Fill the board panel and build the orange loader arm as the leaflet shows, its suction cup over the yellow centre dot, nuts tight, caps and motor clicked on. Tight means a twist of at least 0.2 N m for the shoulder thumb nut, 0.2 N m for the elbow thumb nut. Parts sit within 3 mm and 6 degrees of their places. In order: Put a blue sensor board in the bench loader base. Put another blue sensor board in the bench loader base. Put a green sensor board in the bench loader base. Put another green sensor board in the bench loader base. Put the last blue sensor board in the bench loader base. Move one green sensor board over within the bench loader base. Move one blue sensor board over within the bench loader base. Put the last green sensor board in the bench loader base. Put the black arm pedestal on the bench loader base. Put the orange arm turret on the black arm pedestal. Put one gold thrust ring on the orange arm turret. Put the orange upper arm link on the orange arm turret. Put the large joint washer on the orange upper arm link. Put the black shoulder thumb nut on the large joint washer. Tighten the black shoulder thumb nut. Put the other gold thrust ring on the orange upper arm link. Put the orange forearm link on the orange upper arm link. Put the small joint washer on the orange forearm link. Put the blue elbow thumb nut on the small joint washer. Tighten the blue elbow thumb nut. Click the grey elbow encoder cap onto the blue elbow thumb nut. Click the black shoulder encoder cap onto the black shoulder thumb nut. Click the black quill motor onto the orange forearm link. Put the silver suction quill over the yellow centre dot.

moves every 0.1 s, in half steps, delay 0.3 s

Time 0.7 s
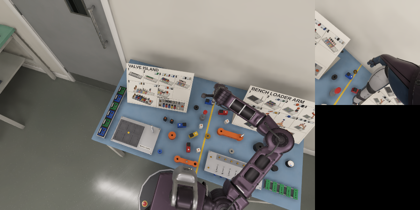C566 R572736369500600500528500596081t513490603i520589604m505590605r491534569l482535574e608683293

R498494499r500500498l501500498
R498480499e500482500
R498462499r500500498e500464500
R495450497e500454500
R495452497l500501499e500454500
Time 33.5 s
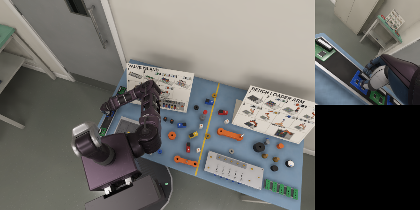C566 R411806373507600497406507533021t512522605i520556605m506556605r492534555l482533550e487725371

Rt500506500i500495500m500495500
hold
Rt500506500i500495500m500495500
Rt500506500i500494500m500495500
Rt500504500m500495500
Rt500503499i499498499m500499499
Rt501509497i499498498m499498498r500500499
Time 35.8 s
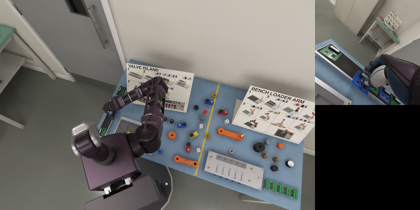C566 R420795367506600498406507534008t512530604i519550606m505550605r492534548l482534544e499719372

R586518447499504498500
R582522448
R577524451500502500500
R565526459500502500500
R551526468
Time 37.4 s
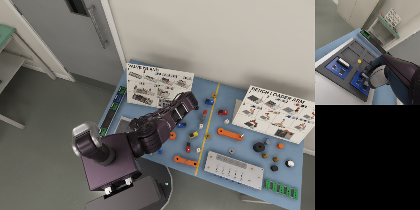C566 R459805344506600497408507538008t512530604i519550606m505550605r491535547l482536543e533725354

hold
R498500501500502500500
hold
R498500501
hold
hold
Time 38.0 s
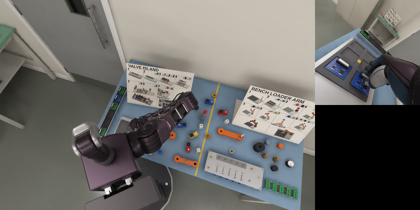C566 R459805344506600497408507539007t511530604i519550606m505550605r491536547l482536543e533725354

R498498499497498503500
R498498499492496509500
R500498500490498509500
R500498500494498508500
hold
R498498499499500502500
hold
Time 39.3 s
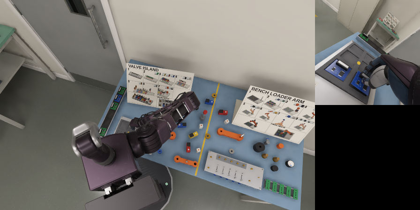C566 R459805344500600492407503537007t511530604i519550606m505550605r491536547l482536543e535724354

R500510500
R502504501
R505502503
R507502504
hold
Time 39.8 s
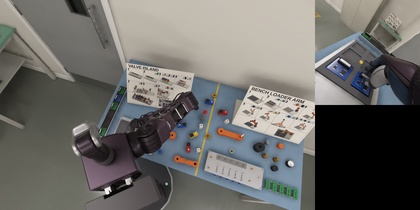C566 R458808344500600491406503534008t511529604i519549605m505550605r491536547l482536543e534725354

hold
R497502497
R489502493
R488502495
R491500499
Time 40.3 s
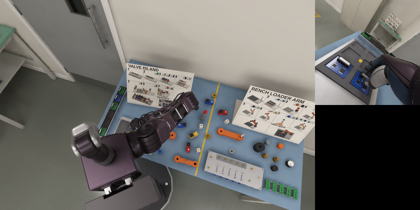C566 R459808345500600491406503534007t512530604i520550605m505550605r491536547l482536543e534725354

hold
Rt502513497i500495498m500497499
hold
hold
hold
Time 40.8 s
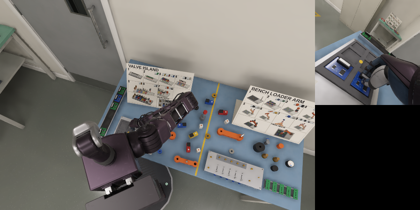C566 R458808344501600491406504534008t511528604i519548605m505549605r491536547l482536543e533726354

Rt501507498i499497499m500498499
R496498499t500500499i499500500m500499500e497496505
Rt500498500i500502500m500502500e497496505
Rt500496500i500504500m500505500
Rt501495500i501506500m500507500r500500501l500500501
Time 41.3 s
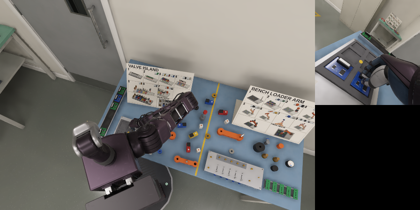C566 R458808344501600491406504534008t511528605i520548605m505549605r491536547l482536543e533725355

Ri500505500m500505500r500497503l501498504
Rt501499499r500498505l500499503
Rr500499503l501498504
Rr500500502l500500503
R498488499i500501500r500500502l500500501
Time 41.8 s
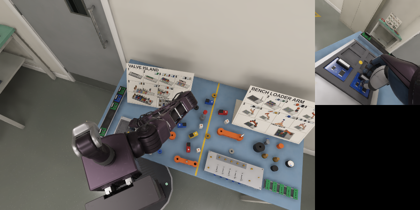C566 R458808344500600491406503534020t512522605i520554605m505555605r491534549l482534545e533725355

R498468499l500500501
R483452513r500500502l500500501
R462450539502500501500r500500502
R441456560504498501500
R431466569504498499500r500500502e444472548
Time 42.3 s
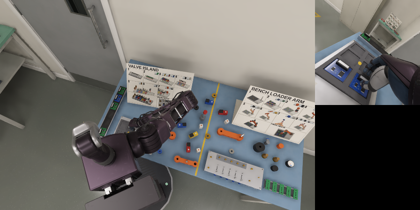C566 R457804345500600491406503534020t512523604i520556605m505555605r491534553l482534548e533722356

R428472572504500499500e435472549
R428476572504500501500e434474543
R428480572506500500500e432478537
R426482573506500500500e427476535
R428486572504500501500
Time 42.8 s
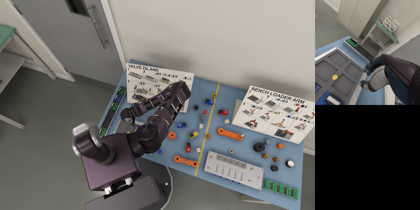C566 R442795361500600494406502533020t512523604i520556605m505555605r491534555l482534549e519715367

R430490572504500501500
R434494566504500501500
R444500555504500501500
R460506539504500501500
R475510522
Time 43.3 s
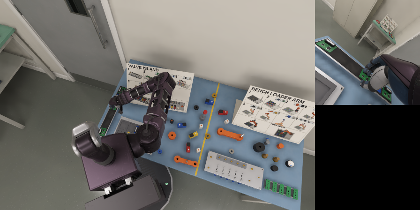C566 R425791378500600497406501533020t512523604i520556605m505555605r491534556l482534549e504710374

R488510510
hold
hold
R499500498
hold
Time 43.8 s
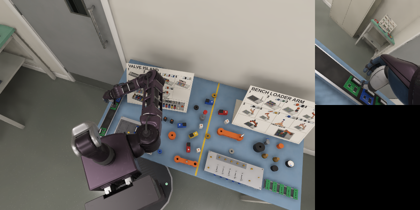C566 R416793388500600500405500533020t512523604i520556605m505555605r491534556l482534549e492710375

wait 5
R501498496
hold
hold
hold
R499518498
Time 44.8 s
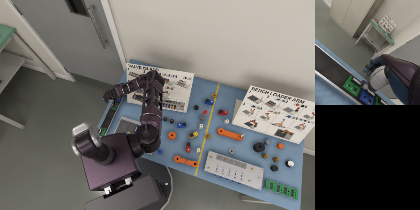C566 R416793387500600500406500533020t512523604i520556605m505555605r491534556l482534549e492710375

R499538498
R501550498
R501548498
R499538496
R497526497
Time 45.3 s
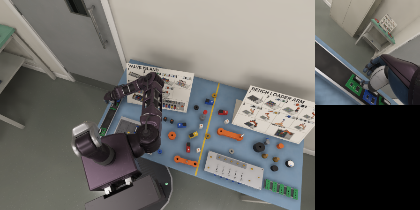C566 R417800387500600500406500533020t512523604i520556605m505555605r491534556l482534549e491715374

R498514499
R499504498
hold
hold
Rt501504500i500497500m500496500l501499501
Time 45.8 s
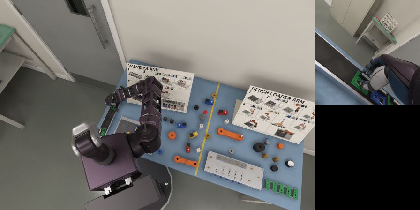C566 R416806387500600500406500533020t512523604i520556605m505555605r491534556l482534549e489719373

hold
Ri500496500m500496500
Rt500503500i500496500m500496500
Rt500503500i500496500m500496500
Ri500496500m500495500
Rt500498500i500496500m501500500
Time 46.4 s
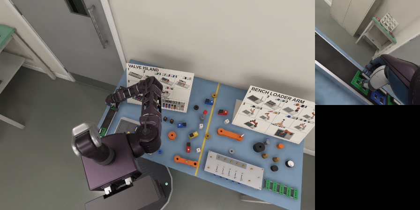C566 R416806387500600500406500533014t513526604i520553605m505552605r492534556l482533550e490719373

Rt500502499i499500500m500499499
Rt501508498i499499499m500498498r500500498l500500499
Rt501513496i499497498m500495497l500500498
Rm500495498r500500497
Ri499495498l501500498
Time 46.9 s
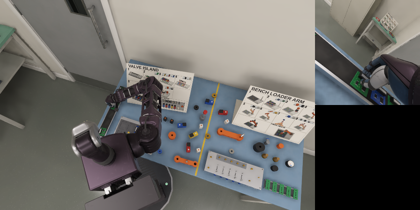C566 R416806387500600500406500533010t513526604i520549605m505549605r492534556l482533550e490719373

Rr500500498l501500498
Rm499494498r500500498
Rr500500498l500500498
R499496498
R501476496t500509497r500500498l500500498
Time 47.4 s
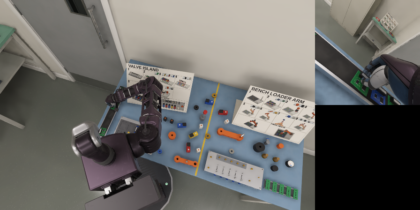C566 R417806387500600500406500533008t513529604i519550605m505549605r492533552l483533547e490719373

R503456489e516468510
R514446462r500500498l500501498
R524450436
R535466414500498500500
R540484404500496500500r500501499l500501499
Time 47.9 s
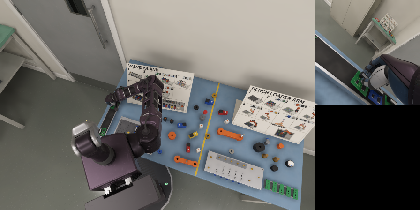C566 R417802387500600500406500533008t513528604i519549605m505548605r492533550l482533545e491716374

R541502400499496498500e550530479
R541510400499496498500e543532476
R541516400e538538474
R541518400500496500500t499510497i500496499r500501499e537542470
R541522402e532544467
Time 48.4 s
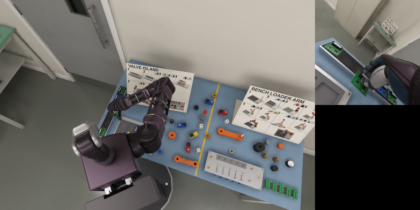C566 R427795364500600500405500531008t513528604i519549605m505548605r492534548l482535543e508721369

R539522407500496500500
R532526419
R524526436r499501500
R516526457
R508522477498498499500
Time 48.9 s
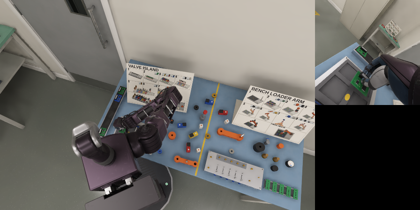C566 R437799342500600501404500528008t512528604i520549605m505548605r492535547l482535543e515730363

R503514489
hold
hold
hold
hold
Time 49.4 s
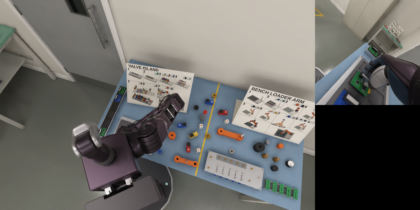C566 R441805332500600500404500527008t512528604i520549605m505548605r491536547l482535543e518736358

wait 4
R496500501
hold
hold
hold
R496506499
R493512498502502499500
R493514498
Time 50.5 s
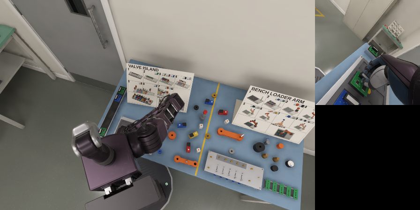C566 R441805332500600500404500527008t512528604i520549605m505548605r491536547l482535543e517736358

R498512499
R500510500
R502506501
R507506504500500500500
R510506505
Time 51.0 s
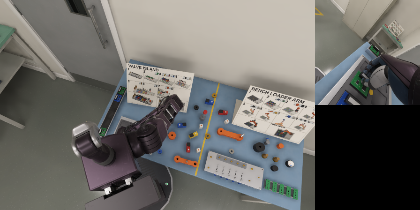C566 R440808332500600500404500528008t512528604i520549605m505548605r491536547l482535543e516738357

R507504504
Rt500509497i499495498m500493496
R496502499
R491502499
R491502499e489500505
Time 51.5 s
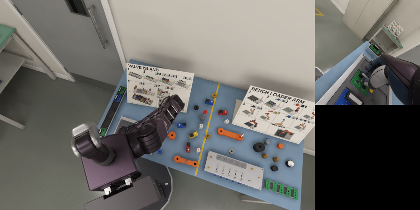C566 R441808332500600500404500528008t513529604i520550605m505549605r491536547l482535543e518738356

hold
Ri500497499m500495498
hold
hold
R498500499t500505499i500499500m500498499
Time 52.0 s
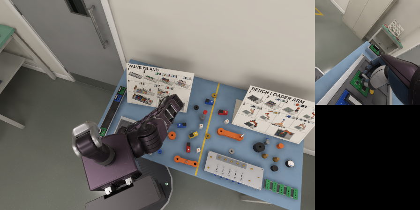C566 R440809332500600500404500528008t512528604i520548604m505548604r491536547l482535543e516738357

Rt500499500i499500500m499500500
R498498499t500498500i500502500m500502500
Rt500497500i500504500m500504500
R498500499
Ri500502500m500502500
Ri500501500m500503500r500500501l500500501
Ri500502500m500503500r500499504l500498504
Ri500502501r500499503l500499503
Ri500502501m500502501r500499505l501498503
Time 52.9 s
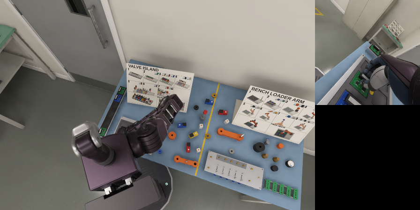C566 R440808332500600500404500528015t512524604i520552604m505552605r491536547l482535543e516738357

Rr500499504l501500504
Rt500499500i500502500r500499504
Rr500500502
Rl500500501
hold
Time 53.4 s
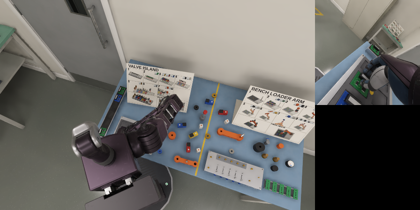C566 R440808332500600500404500528018t512524604i520554605m505555605r491534553l482533547e516738357

R498496501m500501500
R498478501
R494458506
R477448528500502500500
R460448554r500500501e474458539
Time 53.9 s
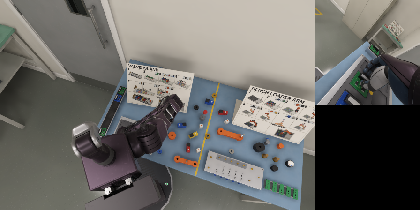C566 R440808332500600500404500528020t512523604i520556605m505555605r491534555l482533550e516738357

R445456573500502500500e461454543
R441466581500504500500e456454541
R438472584
R438478584500504500500
R437482582
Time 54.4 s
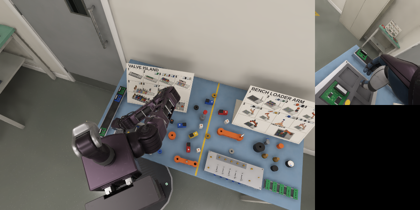C566 R430795346500600500405500530020t512523604i520556605m505556605r491534556l482533550e510727366

R440486579500504500500
R448492570
R459500556
R473508535e470494505
R485514519502502499500e480500502
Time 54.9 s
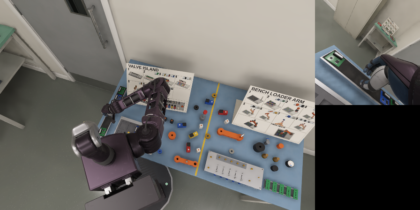C566 R415791367500600500405500532020t512523604i520556605m505556605r491534556l482533550e497719372

R494510506
hold
hold
hold
hold
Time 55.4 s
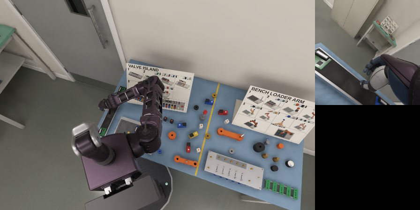C566 R411793373500600500406500533020t512523604i520556605m505556605r491534556l482533550e492718373

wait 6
R498494520
R496490547
R492488576
R492490590
R492492590e455450511
R492498578e454462506
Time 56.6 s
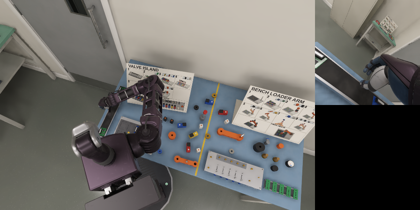C566 R411792379500600500406500533020t512523604i520556605m505556605r491534556l482533550e490714374

R493506552e466488500
R496512528e482508497
R499510511
hold
hold
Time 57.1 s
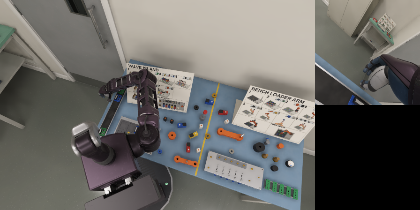C566 R409792397500600500406500533020t512523604i520556605m505556605r491534556l482533550e482708376

hold
hold
hold
hold
R515494514503500497500e513498500
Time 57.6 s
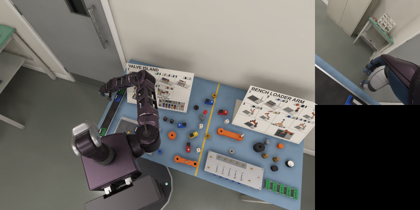C566 R409793399500600500406500533020t512523604i520556605m505556605r491534556l482533550e481709375

R533490532508500493500e526502503
R551488551515500489500e532494503
R562490559519500486500e526488504
R560492559519500486500e524492503
R549500550515498489500e523506499
R534508536510500493500e512516498
